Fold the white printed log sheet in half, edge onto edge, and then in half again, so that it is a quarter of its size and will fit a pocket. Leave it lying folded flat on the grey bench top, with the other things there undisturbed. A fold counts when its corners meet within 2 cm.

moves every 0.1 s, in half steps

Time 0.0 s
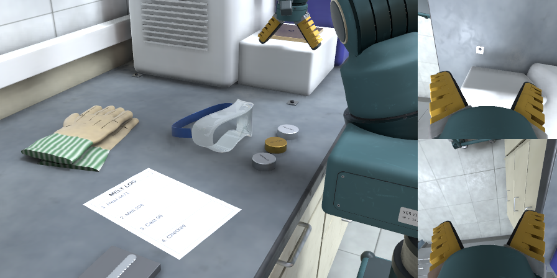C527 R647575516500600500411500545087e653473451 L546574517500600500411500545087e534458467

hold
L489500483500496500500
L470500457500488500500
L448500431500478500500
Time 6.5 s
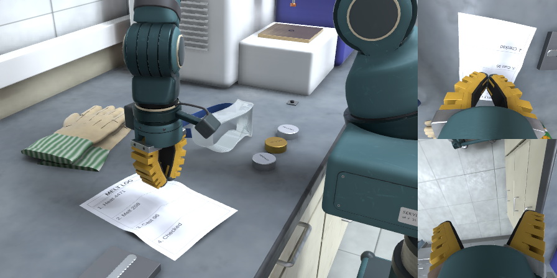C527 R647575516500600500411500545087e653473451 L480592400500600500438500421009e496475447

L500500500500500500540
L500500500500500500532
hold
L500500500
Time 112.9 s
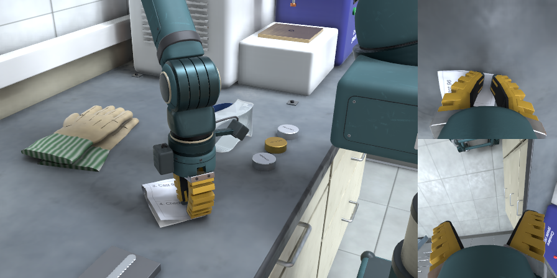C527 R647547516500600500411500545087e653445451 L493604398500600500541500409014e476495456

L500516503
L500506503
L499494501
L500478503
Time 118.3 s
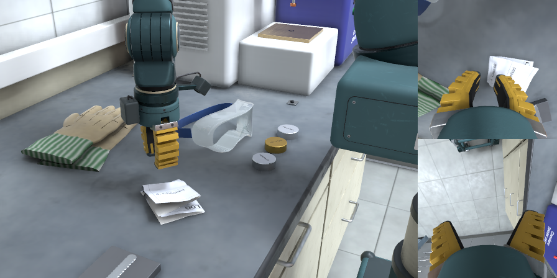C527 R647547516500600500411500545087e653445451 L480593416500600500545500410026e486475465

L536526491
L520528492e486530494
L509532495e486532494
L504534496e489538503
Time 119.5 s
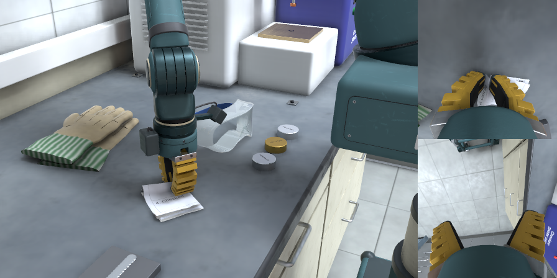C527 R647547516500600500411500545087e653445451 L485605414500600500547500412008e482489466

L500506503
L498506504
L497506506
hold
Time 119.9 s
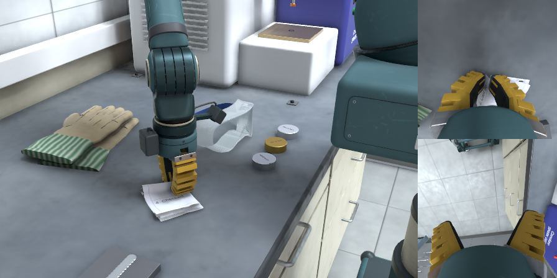C527 R647547516500600500411500545087e653445451 L485605415500600500547500412011e482489466

L497506506500500500496
hold
L497506506500502500496
L498506504500502500504
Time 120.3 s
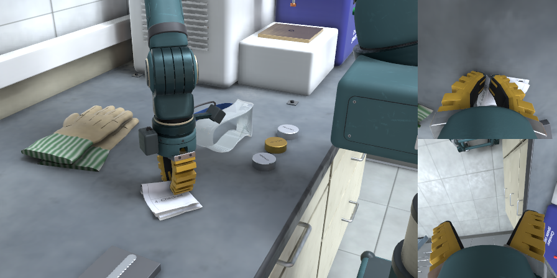C527 R647547516500600500411500545087e653445451 L485605415500600499547499412009e482489466

L500506503501500499507
hold
hold
hold
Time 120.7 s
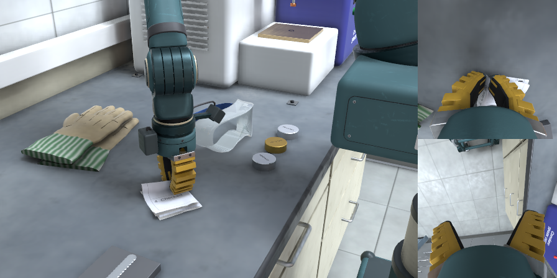C527 R647547516500600500411500545087e653445451 L485605415501600500547500412008e482488466

hold
hold
hold
L500506503500500500510
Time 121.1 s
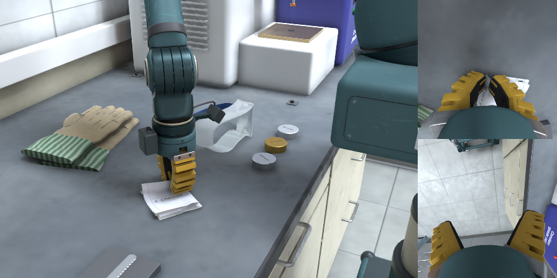C527 R647547516500600500411500545087e653445451 L485605415500600500547500412015e482488466

L500506503500500500504
L500500500
L500490500
L499476501500500500497
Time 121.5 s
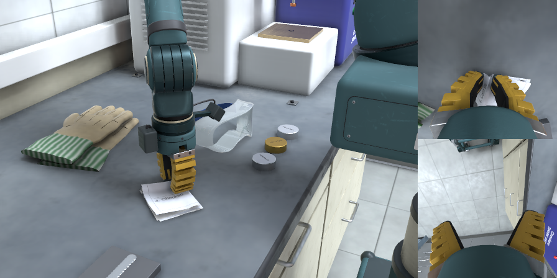C527 R647547516500600500411500545087e653445451 L485603416501600500547500412016e482487466

L496460504500500500504
L488456508
L478456515
L471464522
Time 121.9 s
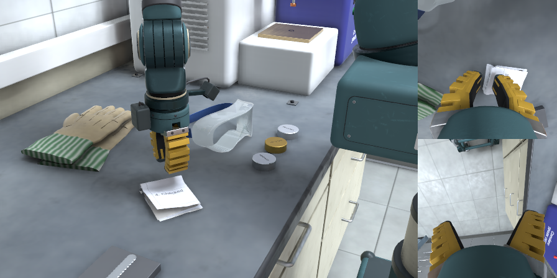C527 R647547516500600500411500545087e653445451 L482594418500600500547500412022e486477466

L471476525
L478488521
L488496511
hold
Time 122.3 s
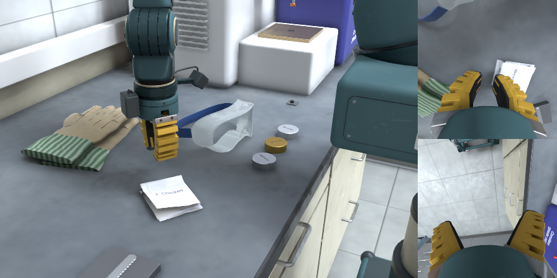C527 R647547516500600500411500545087e653445451 L478592422501600500547500412022e488472466

hold
L505500479501522501497
L508500459500544500500
L511502442500560500500
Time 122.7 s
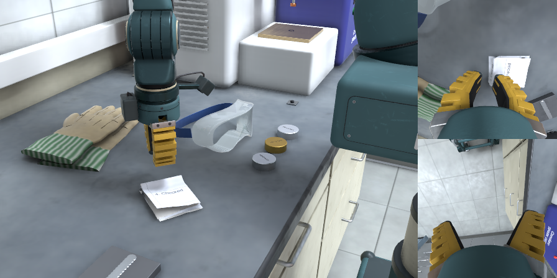C527 R647547516500600500411500545087e653445451 L479592416500600500527500404021e487474465

L514506437500570500500
L516512432500574500500
L514516437500568500500e472546471
L511524451500546500500
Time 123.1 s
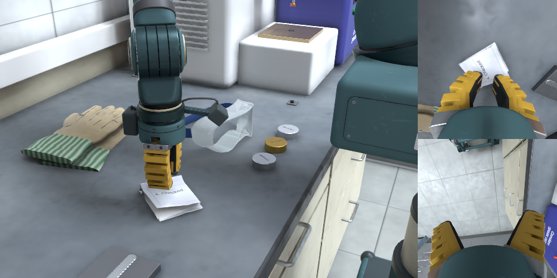C527 R647547516500600500411500545087e653445451 L482595402500600500478500403020e481483460

L508530465500526500500
L503534480
L499536490
L499534496
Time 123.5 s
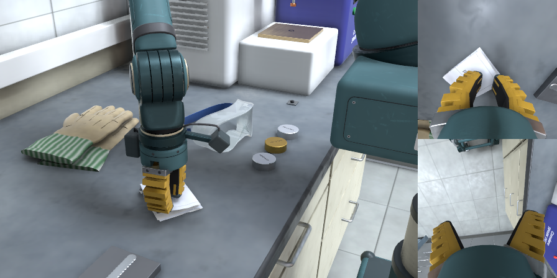C527 R647547516500600500411500545087e653445451 L482602398500600500470500404020e478492457

L500530497500500500495
L500518500
L500506500500500500493
hold
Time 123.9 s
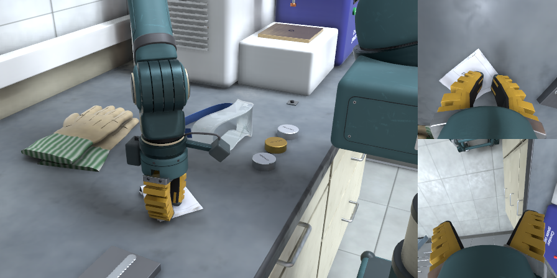C527 R647547516500600500411500545087e653445451 L482605398500600500470500405017e477495457

L499506501500500500495
L500506503
L501506504
L501506507
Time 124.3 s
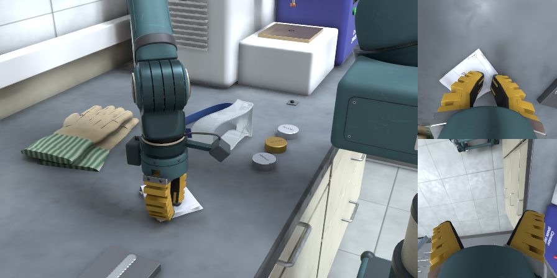C527 R647547516500600500411500545087e653445451 L483605398500600500470500405015e477495457

L501506507500500500494
L501508507
hold
hold
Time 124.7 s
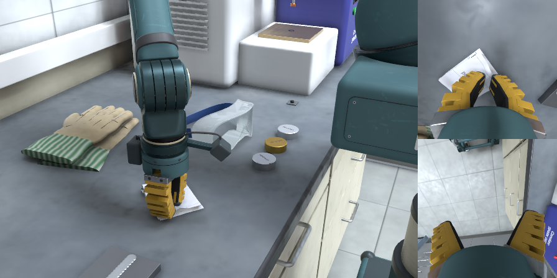C527 R647547516500600500411500545087e653445451 L483605399500600500470500405010e477495458

hold
L500506503501500499495
L500506503501500499495
hold
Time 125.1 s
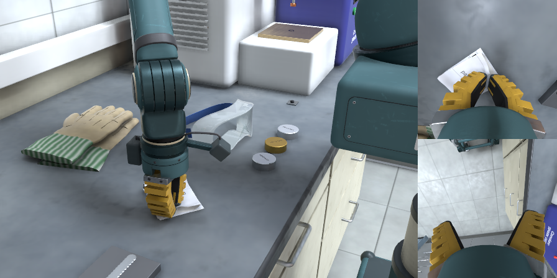C527 R647547516500600500411500545087e653445451 L483605399500600500470500404004e477495457

hold
L500506503500500500510
hold
hold
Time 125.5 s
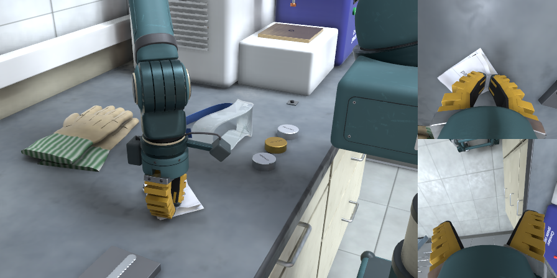C527 R647547516500600500411500545087e653445451 L483605399500600500470500404012e477495457

hold
L500498503
L500484503
L500468503500500500505
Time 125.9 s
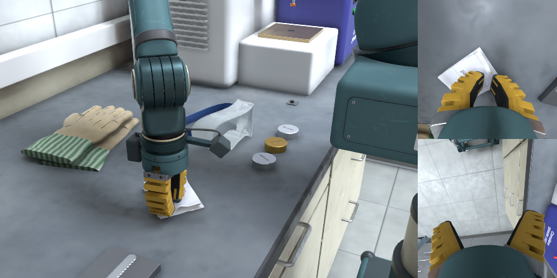C527 R647547516500600500411500545087e653445451 L483603399500600500470500405020e477494458

L501452504
L504446510500500500503
L505442517
L504454518
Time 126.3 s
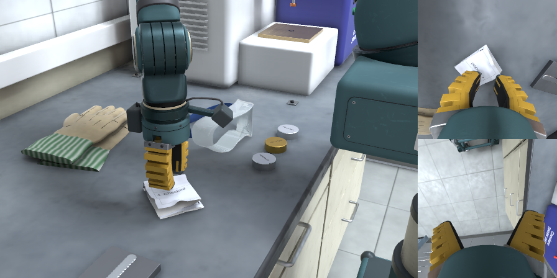C527 R647547516500600500411500545087e653445451 L483591402500600500470500405026e481482460

L504478510
hold
hold
hold
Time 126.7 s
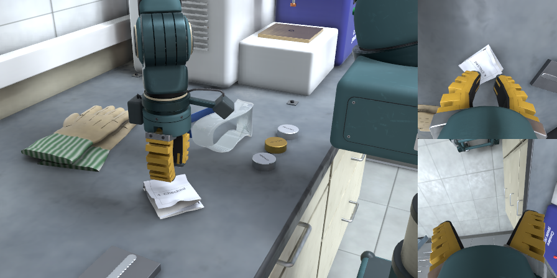C527 R647547516500600500411500545087e653445451 L484590403500600500470500405026e482479461

L484470507500500500532
L471440514500500500540
L460428519500500500540
L456434523500500500540
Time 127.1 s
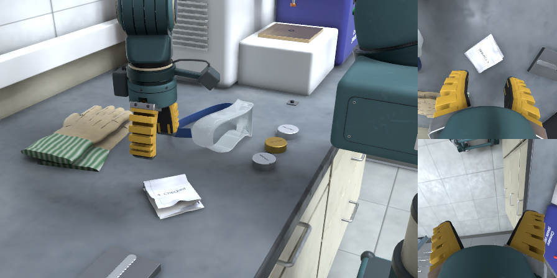C527 R647547516500600500411500545087e653445451 L477578406500600500470500405067e488468461

L450442526500500500527
L447448526
L453458523
L464468518
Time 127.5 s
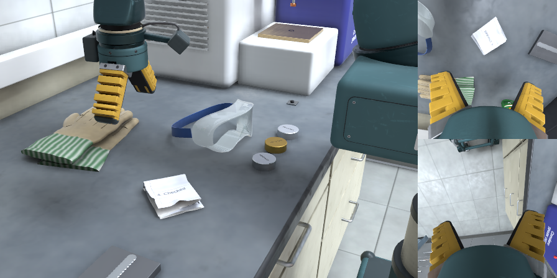C527 R647547516500600500411500545087e653445451 L467567411500600500470500405087e494459464

L481484509
hold
hold
hold
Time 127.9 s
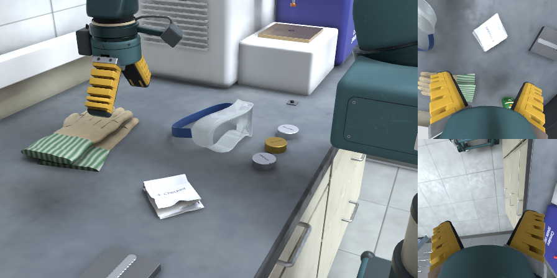C527 R647547516500600500411500545087e653445451 L466566411500600500470500405087e495458465

hold
hold
hold
hold
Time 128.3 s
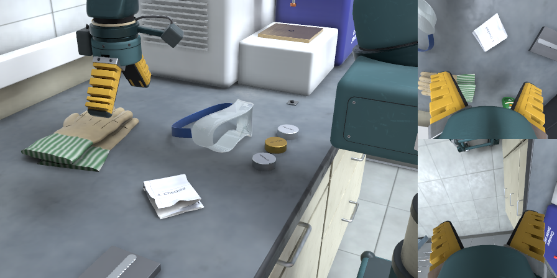C527 R647547516500600500411500545087e653445451 L466566411500600500470500405087e495459464

hold
hold
hold
hold
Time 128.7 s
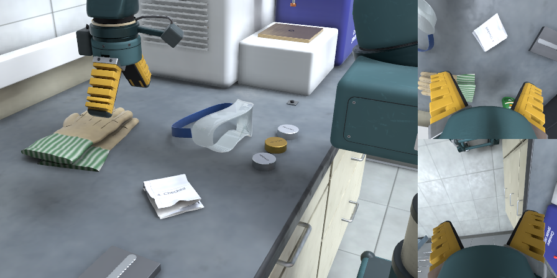C527 R647547516500600500411500545087e653445451 L466566411500600500470500405087e495459464

done
